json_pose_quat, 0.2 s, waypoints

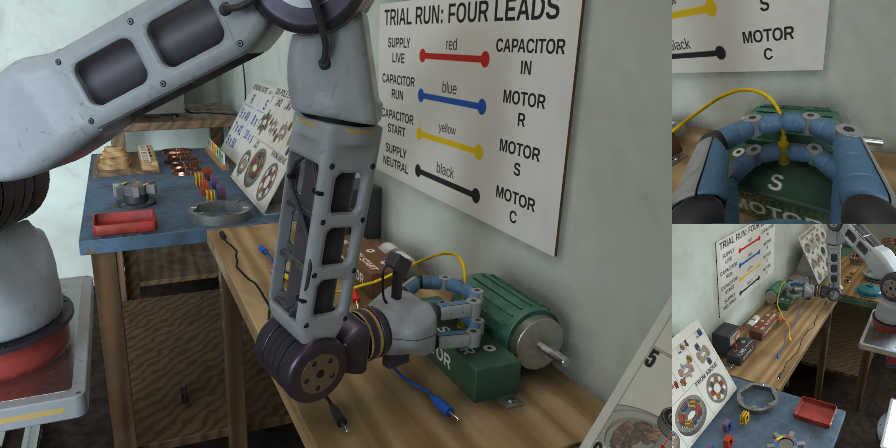R 852 -102 80, 97 25 0, 25 -97 0, 0, tips 18 -7 130, 18 4 130, -18 10 129, -18 -10 130. Base. Camera 448 -727 404, 32 90 -29, 94 -34 0
{"arm": {"position": [0.852, -0.102, 0.080], "rotation": [0.091, -0.703, -0.089, -0.700], "gripper": 0.000, "thumb": [0.018, -0.007, 0.130], "index": [0.018, 0.004, 0.130], "middle": [-0.018, 0.010, 0.129], "ring": [-0.018, -0.010, 0.130]}, "base": [0.000, 0.000, 0.000]}

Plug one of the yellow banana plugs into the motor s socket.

{"arm": {"position": [0.851, -0.102, 0.081], "rotation": [0.091, -0.701, -0.090, -0.701], "thumb": [0.018, -0.011, 0.129], "index": [0.018, 0.007, 0.126], "middle": [-0.018, 0.008, 0.126], "ring": [-0.018, -0.008, 0.127]}}
